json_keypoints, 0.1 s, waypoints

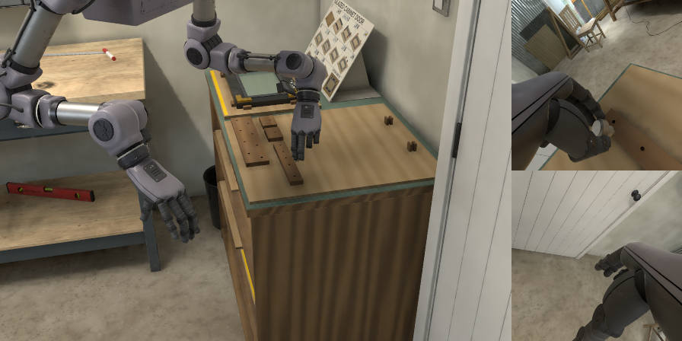R 257 -318 173, -1 -10 -100, 100 5 -2, 96, tips 15 -12 123, 26 105 124, 5 106 125, -16 106 122, -40 102 103. L 293 205 83, -2 -1 -100, -34 94 0, 22, tips 15 -27 124, 22 -64 125, 5 -64 125, -12 -43 56, -28 -40 51. Base. Camera 897 -1041 843, -44 74 -51, 87 49 -4
{"right": {"points": [258.1, -306.0, 292.8, 198.9, -320.5, 174.2, 314.7, -315.0, 172.4], "thumb": [15.0, -12.0, 123.1], "index": [25.9, 105.4, 124.4], "middle": [5.0, 106.2, 125.3], "ring": [-16.1, 106.2, 121.7], "little": [-39.7, 102.0, 103.2]}, "left": {"points": [295.7, 206.3, 202.5, 286.1, 225.1, 82.5, 300.4, 185.8, 82.5], "thumb": [15.1, -27.1, 124.2], "index": [21.9, -63.7, 125.4], "middle": [5.0, -64.0, 125.1], "ring": [-11.8, -43.0, 55.5], "little": [-27.7, -39.9, 50.6]}, "base": [0.0, 0.0, 0.000]}

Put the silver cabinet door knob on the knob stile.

{"right": {"points": [257.6, -306.6, 292.8, 198.7, -320.6, 174.1, 314.6, -315.0, 172.6], "thumb": [15.0, -11.9, 123.1]}, "left": {"points": [263.9, 184.9, 202.5, 289.6, 203.1, 85.9, 294.6, 176.8, 86.0], "thumb": [15.9, -36.3, 122.1], "index": [22.0, -58.7, 124.1], "middle": [5.0, -59.0, 123.9], "ring": [-11.6, -43.1, 55.5], "little": [-27.5, -40.0, 50.6]}, "base": [-0.1, 0.0, 0.000]}
